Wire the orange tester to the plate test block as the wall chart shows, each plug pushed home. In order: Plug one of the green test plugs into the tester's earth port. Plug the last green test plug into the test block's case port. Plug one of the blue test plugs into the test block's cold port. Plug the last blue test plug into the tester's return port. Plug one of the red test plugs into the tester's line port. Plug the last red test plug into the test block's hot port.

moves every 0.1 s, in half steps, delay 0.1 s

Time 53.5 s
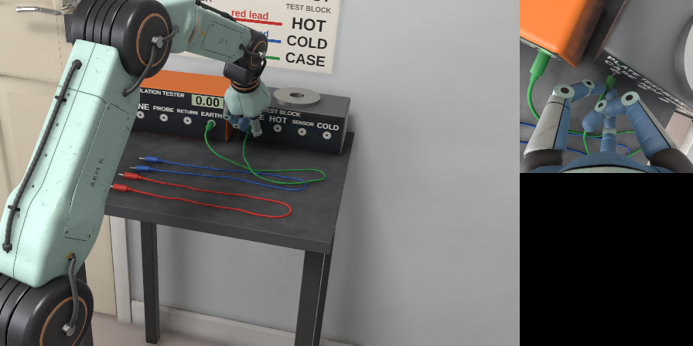C528 R503629544510587549598500481012t500490640i482490595m499510644e458553439

R502500513
R502500513
R500500512
R500500512
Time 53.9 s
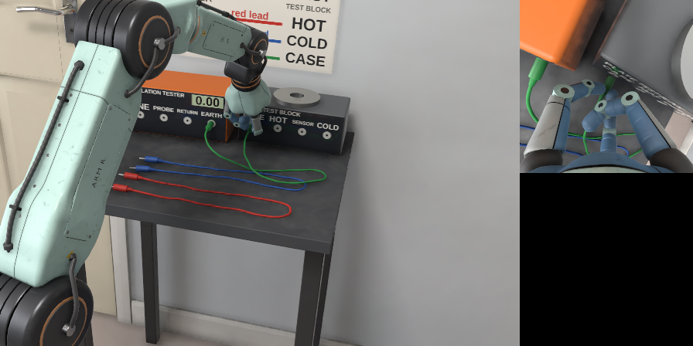C528 R503629546510587549598500481012t500490640i482490595m499510644e459554441

hold
hold
R502502513
R504502517
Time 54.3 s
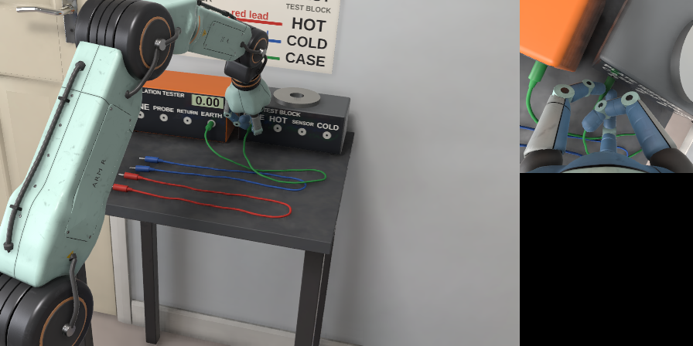C528 R503629547510587548598500481012t500490640i482490595m498510644e459554441

R504502517
R502502513
hold
hold
R500502507
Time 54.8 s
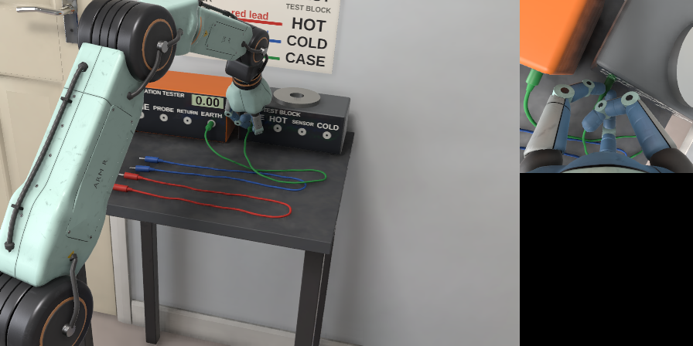C528 R503629548509587548598500481012t500490640i482490595m497510644e459555442

R499502503
R497502499
R498502497
hold
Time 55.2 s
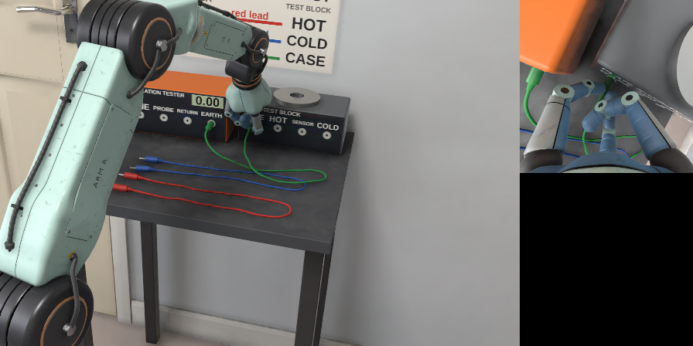C528 R503629547510587549598500481012t500490640i482490595m497510644e459554441

hold
Rt500490500m492505501
Rt500488500m490502500
Rt500488500m488497500
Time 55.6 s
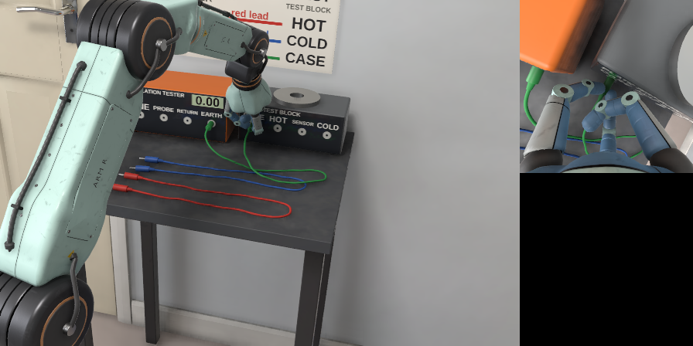C528 R503629547510587549598500481014t500487640i482490595m496511644e459554441

R497500499t500488499m486494499
Rt500492500m485494499
Rt500495501m486499500
Rt500499501m486507502
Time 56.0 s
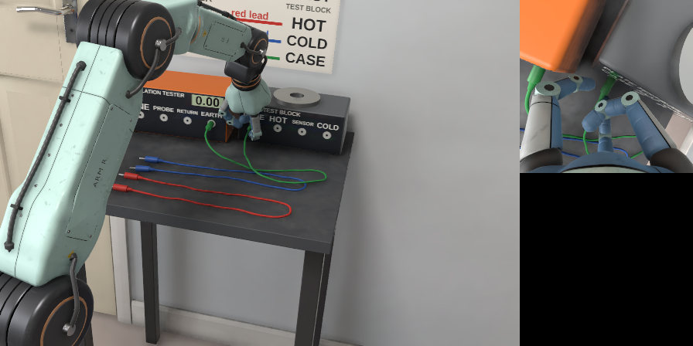C528 R503629547510587549598500481031t500473640i482490595m479507643e459554441

Rt500501501m496509504
Rt500502500m505505503
Rm509500501
hold
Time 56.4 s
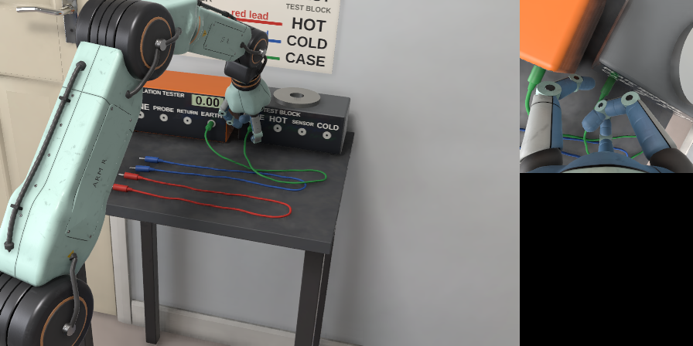C528 R503629547510587549598500481035t500473641i482490595m474514647e459554441

Rt500501499
R499498498m502499500
R499486491m501499500
R492472481500496500500
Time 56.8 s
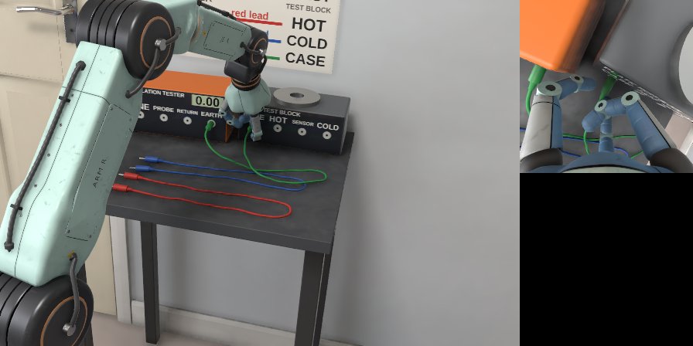C528 R503629547510587549598500481031t500474640i482490595m480512646e459554441

R474466467500480500500
R454466456499462498500
R439476451501444497500
R430488452502428499500
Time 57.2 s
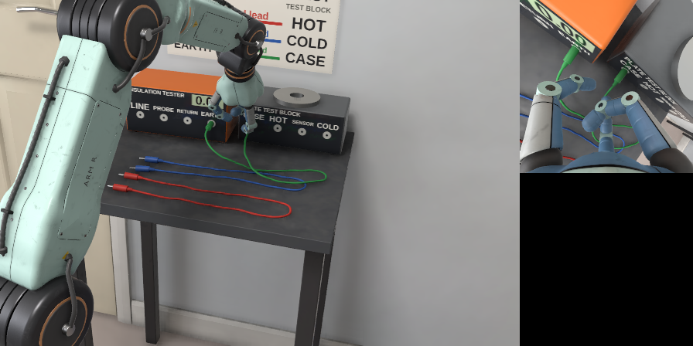C528 R495622539501587550600499501030t500475640i482490595m480512646e456549434

R428494456502420499500
R430500460501418497500
R431504464502416499500
R431508468500416500500
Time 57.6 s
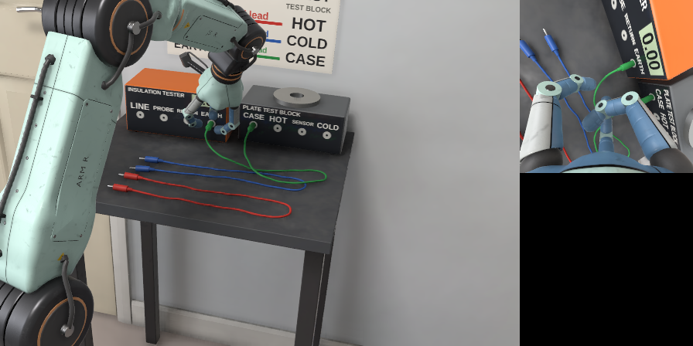C528 R479621529475586544583496556030t500475640i482490595m480512646e453546428

R430514470500414500500
R427522469503416501500
R421534468501422502500
R420546469501428502500
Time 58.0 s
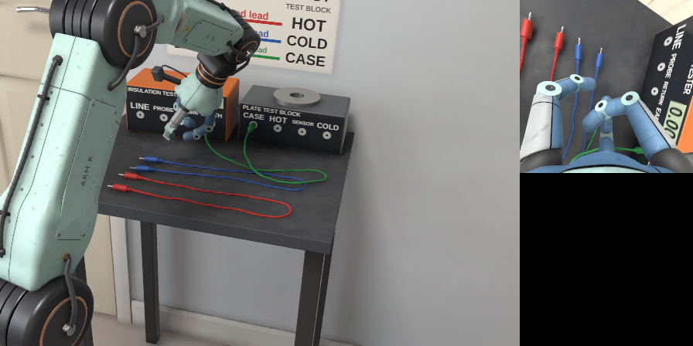C528 R463624522454586522534494594030t500475640i482490595m480512646e454547432

R442554478501452502500
R465554487499476503500
R485534495
R496512498500498500500
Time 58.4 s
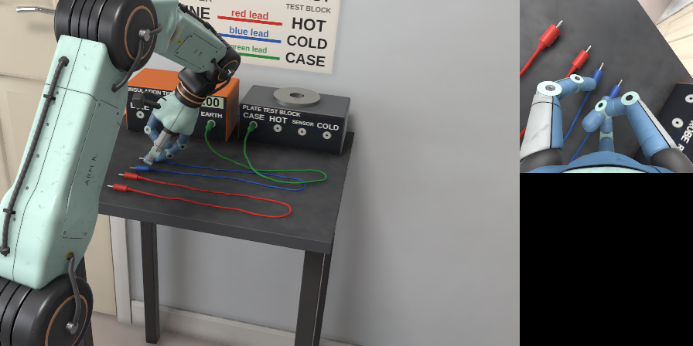C528 R451635517448585507504494600030t500475640i482490595m480512646e454550436

hold
hold
Rt500495501m508495500
Rm511494498
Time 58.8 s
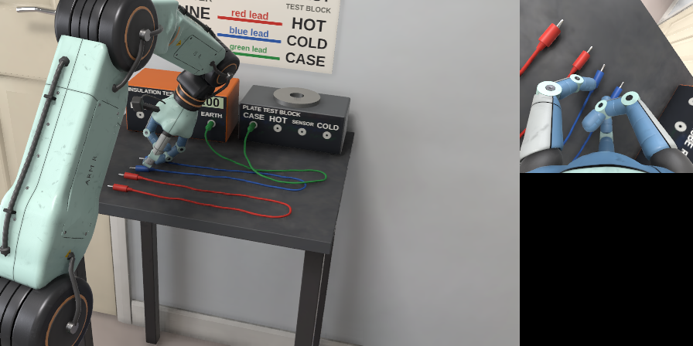C528 R451636517449585508503493600030t500474640i482490595m480511646e454550437

Rm512493497
Rm513493495
Rm510494496
hold
